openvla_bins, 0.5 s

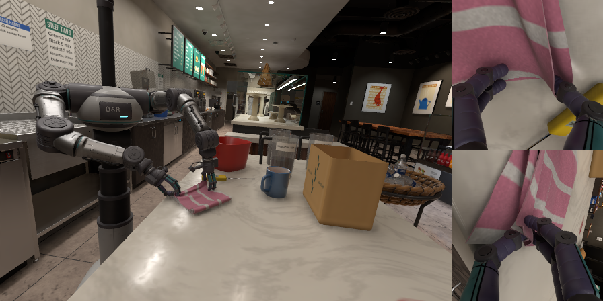R -156 133 653, 78 63 2, 61 -75 -26, 0, tips 0 -4 96, 8 2 98, -8 2 99. L -63 124 741, -1 93 37, -51 -32 80, 34, tips 0 23 95, 8 -21 96, -8 -23 97. Camera 1176, 8 -97 -22

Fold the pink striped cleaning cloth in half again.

128 128 128 128 128 128 0 128 128 128 128 128 128 128 128 128 124 127 130 129 112 126 228 128 135 126 128 119 126 128 124 128
